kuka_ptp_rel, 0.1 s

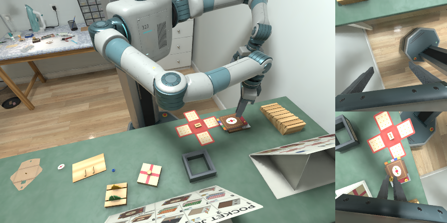R joints 84 7 -86 81 -97 93 -137, 626 53 119, -1 0 -100, -50 87 0, 15. L joints 107 62 -120 120 98 -83 21, 446 375 112, -22 6 -97, -54 -84 8, 128. Torso joints 701. Base. Camera 804 -549 707, -52 46 -72, 70 71 -4

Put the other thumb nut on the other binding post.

R: PTP_REL {A1 -0.12, A2 -1.69, A3 -0.49, A4 -2.57, A5 -0.47, A6 -0.54, A7 -2.32}
R: GRIP(9.1)
